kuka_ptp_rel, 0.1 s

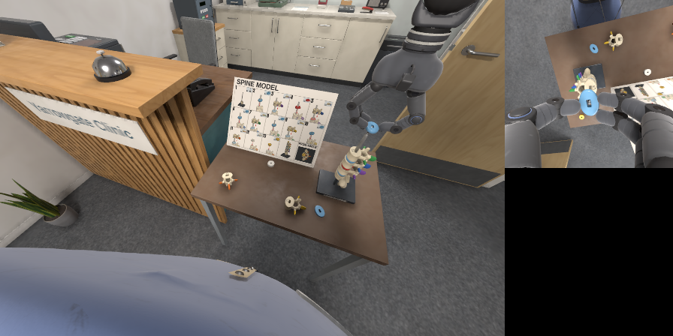R joints 140 28 -117 121 -70 37 98, 598 -103 292, -2 -4 -100, 18 98 -4, 24, tips 0 -24 158, 15 22 160, -15 22 160. Torso joints 526. Base. Camera 124 29 576, 57 27 -78, 43 -90 0

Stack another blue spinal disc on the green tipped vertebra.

PTP_REL {A1 -0.19, A2 0.03, A3 -0.01, A4 0.13, A5 0.08, A6 -0.24, A7 0.13}
GRIP(9.0)
